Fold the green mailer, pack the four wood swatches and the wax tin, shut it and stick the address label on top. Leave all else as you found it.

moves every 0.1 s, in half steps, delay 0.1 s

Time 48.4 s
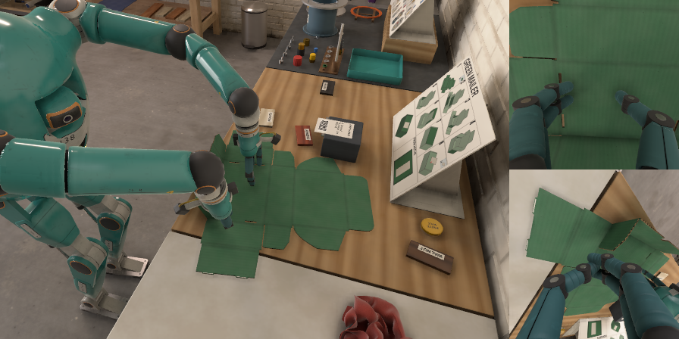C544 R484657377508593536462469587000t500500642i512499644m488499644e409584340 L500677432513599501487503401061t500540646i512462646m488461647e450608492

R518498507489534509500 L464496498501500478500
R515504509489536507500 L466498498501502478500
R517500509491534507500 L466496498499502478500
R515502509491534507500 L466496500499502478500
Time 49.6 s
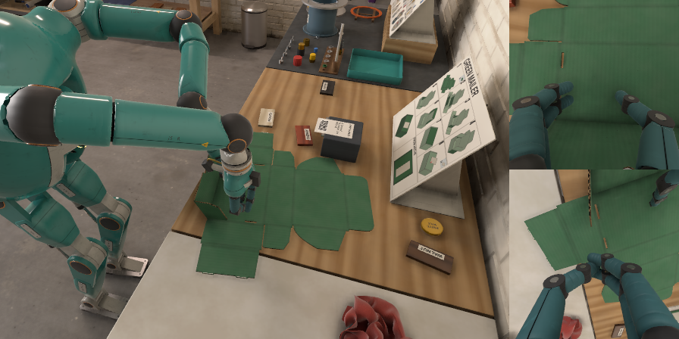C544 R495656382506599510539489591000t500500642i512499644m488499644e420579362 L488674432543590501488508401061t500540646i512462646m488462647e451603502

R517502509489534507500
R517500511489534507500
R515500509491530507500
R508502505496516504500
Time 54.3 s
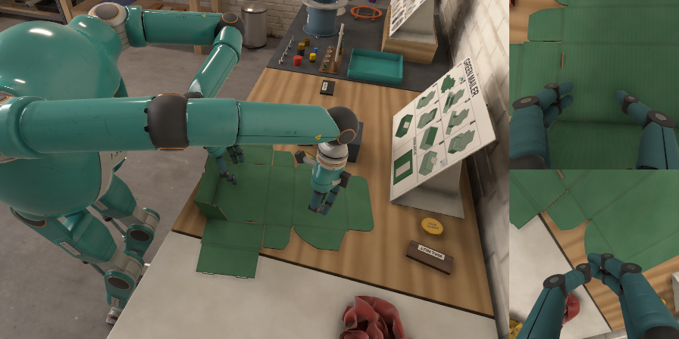C544 R539656381500600500562500579000t500500642i512499644m488499644e466587367 L488675432543590502488508401061t500540646i512462646m488462647e482604501

hold
hold
hold
hold
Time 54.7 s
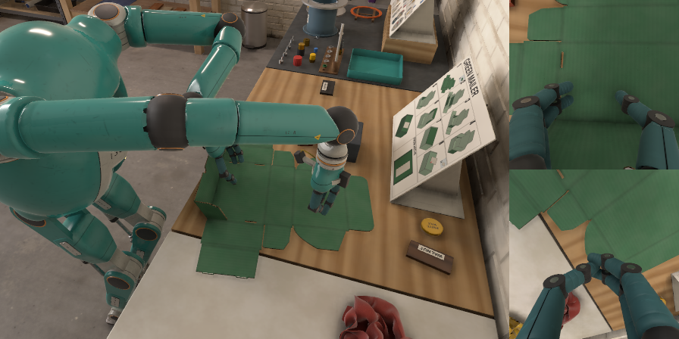C544 R539656381500600500562500579000t500500642i512499644m488499644e466587367 L487675432543590502487508401061t500540646i512462646m488462647e482604500

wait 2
Rt500512493i500491496m500491496
Rt500489506i500515506m500515506
Rt500458511i500542509m500541509
Rt500434506i500564504m500564504
Rt500438499
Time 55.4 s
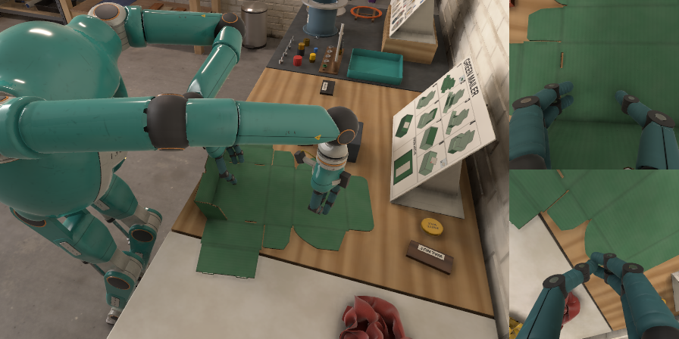C544 R539656380500600500562500579005t500489647i512511649m488512649e466587367 L488675432543590502487508401061t500540646i512462646m488462647e482604500

Rt500464494
Rt500482494i500521494m500520494
Ri500513496
hold
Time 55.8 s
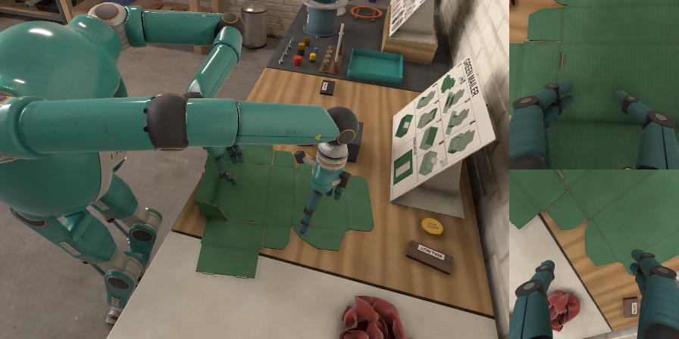C544 R539656380500600500562500579119t500430647i512565649m488565649e466587367 L488675432543590502487508401061t500540646i512462646m488462647e482604500

Rt500497499m500504499
Rt500501500i500499500m500499500
R498508500t500506500i500495500m500495500 L500506500
R494520498500502500500t500507500i500493500m500493500 L498512498
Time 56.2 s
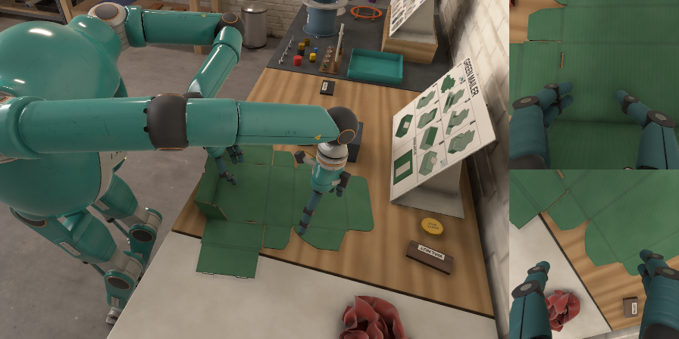C544 R539656380500600500562500579126t500425645i512573647m488574647e466587367 L488675432543590502487508401061t500540646i512462646m488462647e482604500

R492528497500504500500t500512500i500488500m500489500 L496516498
R492530497500504500500t500510500i500489500m500489500 L496518500
R492532499500504500500t500509500i500489500m500489500 L498516502
R492532499500504500500t500506500i500489500m500489500 L500512502
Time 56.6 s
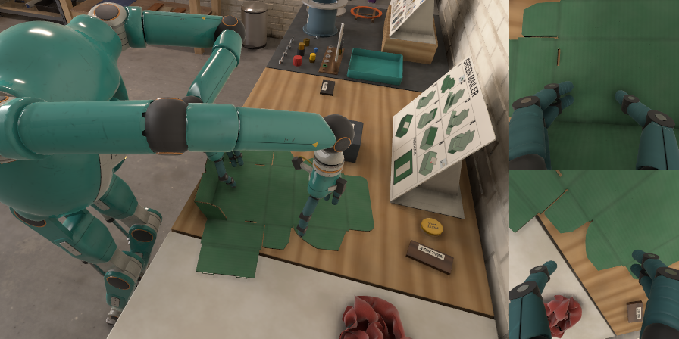C544 R538661380500600500563500578107t500437646i512561647m488561647e466587365 L487678431543590502487508401061t500540646i512462646m488462647e482606500

R494532498500504500500t500505500i500489500m500489500 L502510500
R494530496500504500500t500506500i500489499m500489500 L502512500
R494532498500504500500t500507499i500489494m500489495 L500516502
R496532496500504500500t500508499i500488489m500489490 L500518504
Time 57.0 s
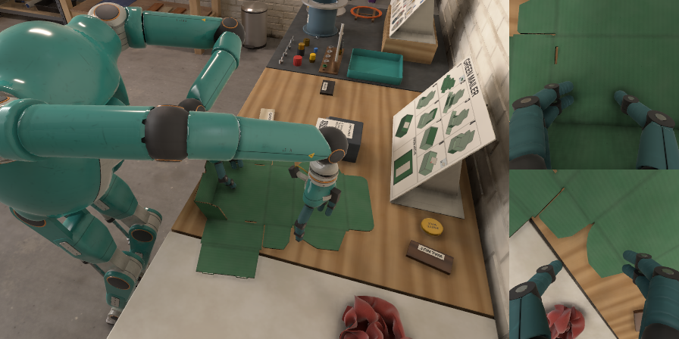C544 R536668380500600500565500576087t500445646i512548647m488548647e466590363 L487679431543590501487507401060t500538645i512462646m488461647e482607500

R498528498t500508499i500487485m500487484 L500522504m500501500
R500520500t500509496i500489489m500489488 L500526504
R502518502t500509492i500496494m500496493 L500528504
R504518502t500510489i500497498m500497498 Lt500502501
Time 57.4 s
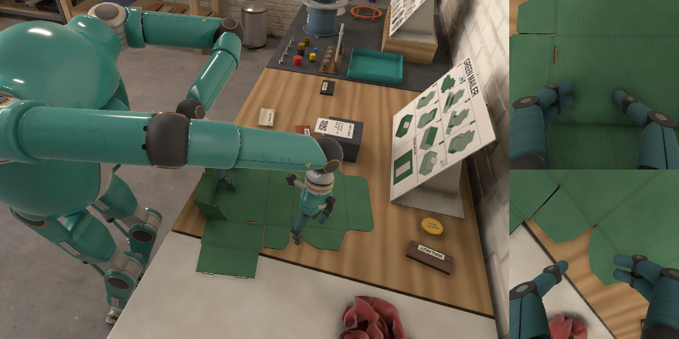C544 R535673379500600500567500574060t500455644i512531632m488532633e466592362 L487679431544590500487506401059t500538645i512462646m488460646e482607500

R504512502t500512488m500497500e502502506 Lt500503501m500503501
Rt500509495m500498500e502496504
Rt500504502i500494498m500494498 Lm500504501
Rt500495503i500499500m500499500 Lt500504501
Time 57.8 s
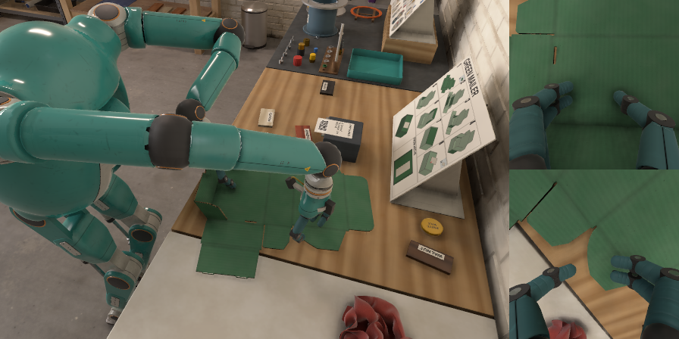C544 R535676380500600500567500574043t500469632i512529630m488529631e466594363 L487679431544590500487506401059t500537645i512462646m488460646e482608500

Rt500500496 Lm500505501
R502500498t500502495 Lt500504502
R502502498502502500500t500504496 Lt500504502
R504508500504502498500i500497499m500497499 L500524504t500505502m500505501
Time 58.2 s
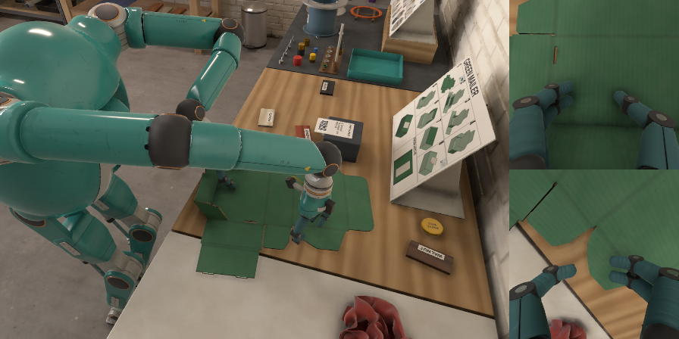C544 R535676380500600500567500575042t500469631i512527630m488527631e466594363 L487679431544590500487506401060t500538645i512462646m488460646e482608500

R506514502504500496500i500500501m500501500 L500522502
R506514504506500494500i500501500m500501500 L500520500m500506501
R504514502506500494500 L498518500
R504516500506500494500i500501500
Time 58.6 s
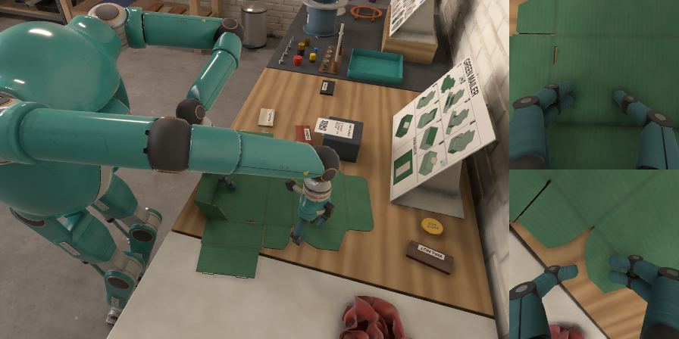C544 R536678380503600503567496574040t500470630i512527631m488527630e466594361 L487679431543590500487506401059t500538645i512462646m488461647e482608500

R504516502 Lt500506501
R502512502502500498500
R500508502 Lm500506500
R500506500
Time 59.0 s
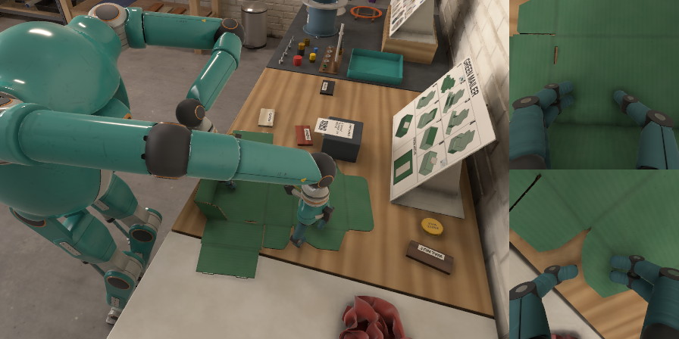C544 R536681381506600506567492574040t500471630i512528630m488528631e466595359 L487679431544590501487507401059t500538646i512462646m488461647e482607500

R502506498 Lm500507500
R502506498 Lt500507501
R502506498
hold
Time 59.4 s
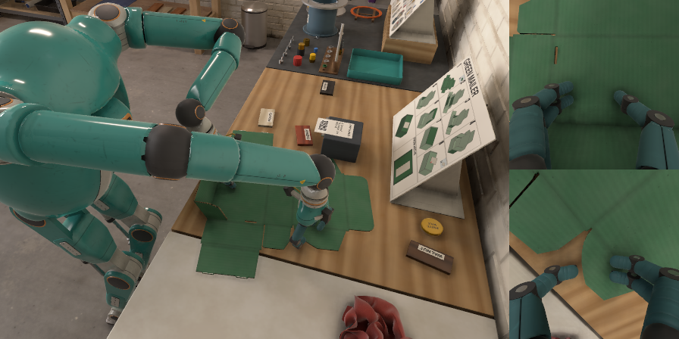C544 R536682381506600506567491574040t500471630i512528630m488528631e466596359 L487679431544590501487507401059t500538646i512462646m488461647e482607500

Lm500507499
Lt500507501
hold
hold
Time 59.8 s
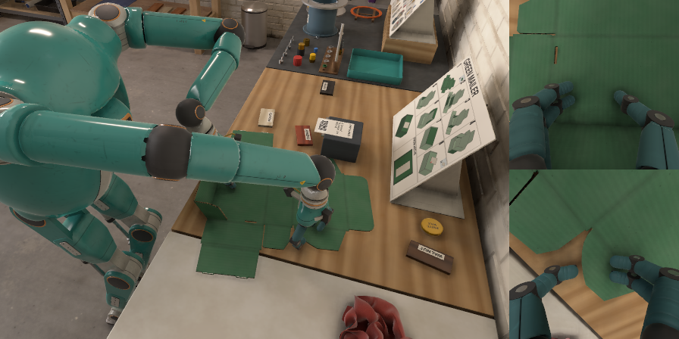C544 R536682381506600506567491574040t500471630i512528630m488528631e466596359 L487679431544590500487506401058t500538646i512462646m488464646e482607500

R502504500502500500500 Lt500508501m500504500
R502506500 Lm500503500
R502508498502500498500
R504506500 Lm500502500
R502506498
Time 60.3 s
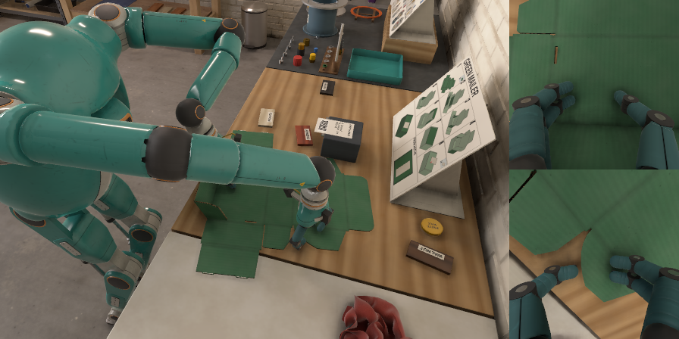C544 R536683381507600507567490574040t500471630i512528630m488528631e466596359 L487679431544590500487506401058t500538646i512462646m488464646e482608500

hold
R500506500502500498500 Lt500509500m500501500
hold
Lm500500501
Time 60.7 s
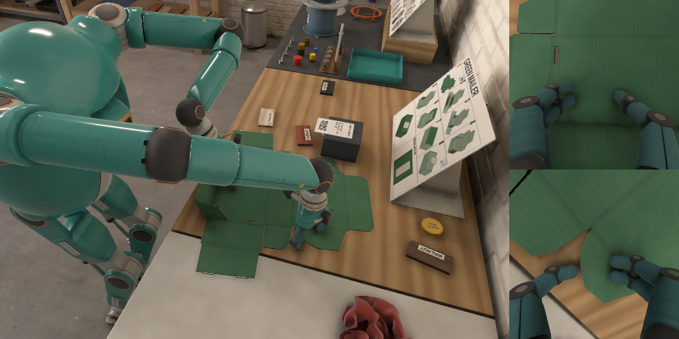C544 R536684381508599508567489574040t500471630i512528630m488528631e466597358 L487679431544590500487506401058t500538645i512462646m488464646e482608500

Lt500509501
Lm500499501
hold
Lm500498501
hold
R502504498 Lm500497501
hold
Lm500496501
hold
Lt500509502m500495501
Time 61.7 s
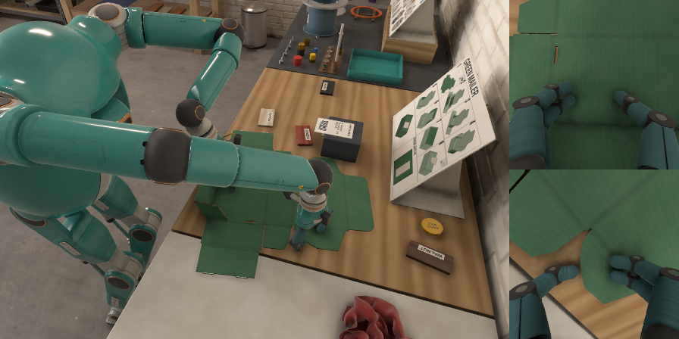C544 R536684381508599508567488574040t500471629i512528630m488528631e466597358 L487679431544590501488507401058t500538645i512462646m488464647e482608500

hold
R504502500 Lm500495501
R506502502
R506502504 Lm500495501
R506504506 Lt500510501m500494501
R506504506
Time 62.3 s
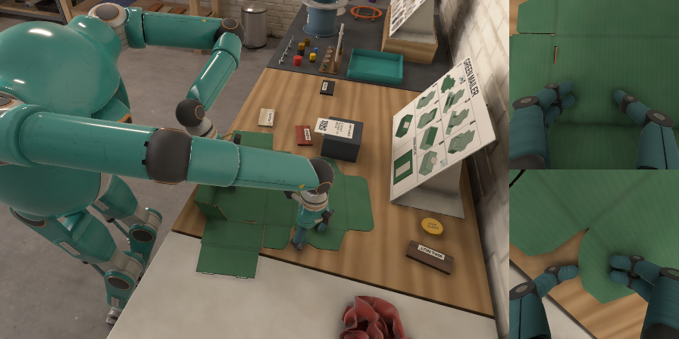C544 R537684382508599508567488574040t500471629i512528630m488528631e466597359 L487679431544590500487506401058t500538646i512462646m488463647e482608500

R508504507
R506504506
Lt500510500m500494500
Rt500503500 Lt500511500m500493500
